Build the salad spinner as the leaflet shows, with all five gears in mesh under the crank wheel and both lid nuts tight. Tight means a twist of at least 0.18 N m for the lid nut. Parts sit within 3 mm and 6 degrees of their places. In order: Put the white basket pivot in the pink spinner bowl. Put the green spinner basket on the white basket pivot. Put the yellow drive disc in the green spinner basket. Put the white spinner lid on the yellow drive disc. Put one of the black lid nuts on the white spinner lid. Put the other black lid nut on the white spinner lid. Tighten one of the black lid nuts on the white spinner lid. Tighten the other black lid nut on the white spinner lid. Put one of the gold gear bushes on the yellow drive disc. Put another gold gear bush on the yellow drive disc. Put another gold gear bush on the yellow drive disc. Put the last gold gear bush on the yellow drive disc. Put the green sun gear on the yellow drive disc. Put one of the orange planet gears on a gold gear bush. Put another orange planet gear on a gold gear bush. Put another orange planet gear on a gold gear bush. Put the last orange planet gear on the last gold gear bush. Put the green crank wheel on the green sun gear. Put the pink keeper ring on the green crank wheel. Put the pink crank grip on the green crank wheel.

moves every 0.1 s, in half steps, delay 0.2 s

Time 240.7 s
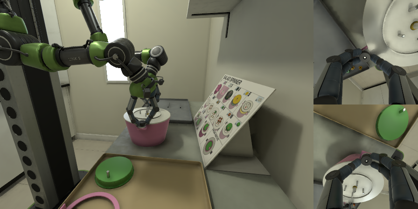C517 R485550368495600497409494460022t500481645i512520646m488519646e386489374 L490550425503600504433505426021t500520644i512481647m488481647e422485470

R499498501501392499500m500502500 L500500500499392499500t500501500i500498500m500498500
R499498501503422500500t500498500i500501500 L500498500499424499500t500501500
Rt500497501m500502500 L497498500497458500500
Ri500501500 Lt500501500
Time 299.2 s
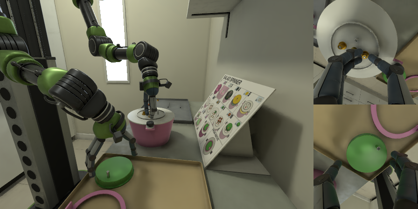C517 R466570342500600500420500440116t500433645i512566647m488566647e378490369 L492550387498599513528513405013t500515645i512485646m488484647e424480454

L500456541500490500500t500501500
L502462581500480500500t500498500
L504478617501472501500
L505488637501468501500
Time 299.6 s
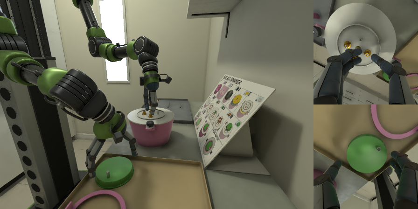C517 R466571341500600500420500440116t500433645i512566647m488566647e378490369 L492545390497599513531513406021t500521645i512483646m488483647e423481456

L505496646501464501500t500499500
L507500647500464500500
L507500647500464500500
L507502647501464501500
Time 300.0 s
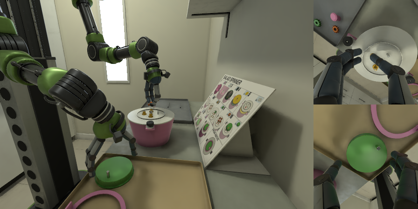C517 R466570342500600500420500440116t500433645i512566647m488566647e378490369 L493543412494599512547513413018t500519645i512483646m488483647e416486467

L505506646501464501500
L505512646501464501500
L505518646503464500500
L507524644503464500500
